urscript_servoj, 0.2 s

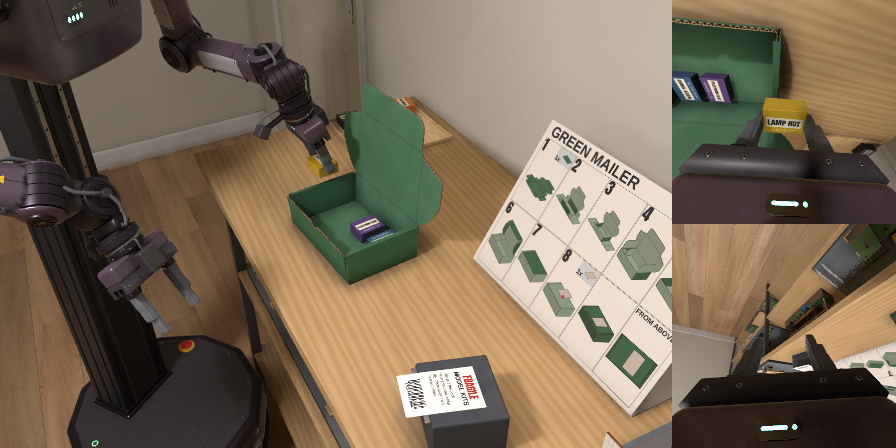R joints 36 73 -81 121 -15 -48 98, 434 -254 139, 58 0 -82, 0 100 0, 60. L joints -12 18 -8 114 -25 -93 96, 401 257 120, 17 26 -95, -84 54 0, 54. Torso joints 929. Base. Camera 1059 -793 860, -42 69 -59, 88 48 -6
servoj([0.6333, 1.2733, -1.4091, 2.1146, -0.2552, -0.8325, 1.7112]) # right
rq_move(116) # right
servoj([-0.2163, 0.3215, -0.1418, 1.9908, -0.4426, -1.6169, 1.6751]) # left
rq_move(129) # left
set_torso([0.929])
set_base([0.000, 0.000, 0.0000])

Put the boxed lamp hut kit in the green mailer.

servoj([0.6325, 1.2744, -1.4099, 2.1157, -0.2528, -0.8328, 1.7099]) # right
servoj([-0.0395, 0.2850, -0.2084, 1.8427, -0.4170, -1.6474, 1.6681]) # left
rq_move(140) # left
set_base([0.000, 0.000, -0.0002])
